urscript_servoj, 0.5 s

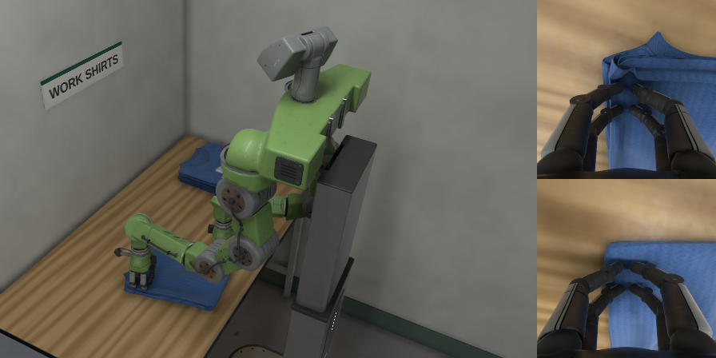R joints -24 -34 25 101 144 112 66, 284 -107 824, 0 0 -100, -21 98 0, 7, tips 18 -11 146, 18 12 146, -18 12 146, -18 -11 146. L joints -10 -12 41 59 146 107 -102, 456 133 824, 0 0 -100, 21 -98 0, 6, tips 18 11 146, 18 -11 146, -18 -11 146, -18 12 147. Torso joints 829. Base. Camera -308 1130 2195, 27 -76 -59, -91 -40 9
servoj([-0.4172, -0.5852, 0.4284, 1.7552, 2.5094, 1.9489, 1.1457]) # right
rq_move(241) # right
set_thumb([0.018, -0.011, 0.146]) # right
set_index([0.018, 0.012, 0.146]) # right
set_middle([-0.018, 0.012, 0.146]) # right
set_ring([-0.018, -0.011, 0.146]) # right
servoj([-0.1727, -0.2164, 0.7229, 1.0327, 2.5455, 1.8655, -1.7753]) # left
rq_move(242) # left
set_thumb([0.018, 0.011, 0.146]) # left
set_index([0.018, -0.011, 0.146]) # left
set_middle([-0.018, -0.011, 0.146]) # left
set_ring([-0.018, 0.012, 0.147]) # left
set_torso([0.829])
set_base([0.000, 0.000, 0.0000])

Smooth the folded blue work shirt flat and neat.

servoj([-0.3066, -0.5332, 0.4548, 1.6835, 2.5028, 1.9543, 0.8119]) # right
rq_move(240) # right
set_thumb([0.018, -0.011, 0.147]) # right
set_index([0.018, 0.011, 0.146]) # right
set_middle([-0.018, 0.011, 0.147]) # right
set_ring([-0.018, -0.013, 0.147]) # right
servoj([-0.1454, -0.3262, 0.7380, 1.1376, 2.5407, 1.8791, -1.5927]) # left
rq_move(239) # left
set_thumb([0.018, 0.012, 0.147]) # left
set_index([0.018, -0.011, 0.147]) # left
